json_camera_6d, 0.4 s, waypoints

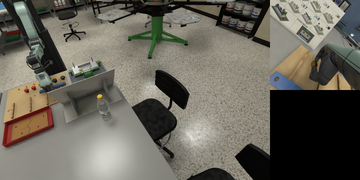R -638 7 1159, 7 70 71, 52 58 -63, 10, tips 22 35 129, 24 75 130, 8 53 78, -13 51 69. Base. Camera 1747, -7 -70 -71
{"arm": {"position": [-0.638, 0.007, 1.159], "rotation": [0.852, -0.409, 0.327, 0.519, 0.580, -0.628], "gripper": 0.010, "thumb": [0.022, 0.035, 0.129], "index": [0.024, 0.075, 0.130], "middle": [0.008, 0.053, 0.078], "ring": [-0.013, 0.051, 0.069]}, "base": [0.000, 0.000, 0.000]}

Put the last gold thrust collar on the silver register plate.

{"arm": {"position": [-0.548, -0.107, 1.219], "rotation": [0.801, -0.461, 0.381, 0.594, 0.538, -0.598], "gripper": 0.006, "thumb": [0.022, 0.037, 0.127], "index": [0.025, 0.071, 0.129], "middle": [0.008, 0.053, 0.078], "ring": [-0.013, 0.051, 0.069]}, "base": [0.000, 0.000, 0.000]}
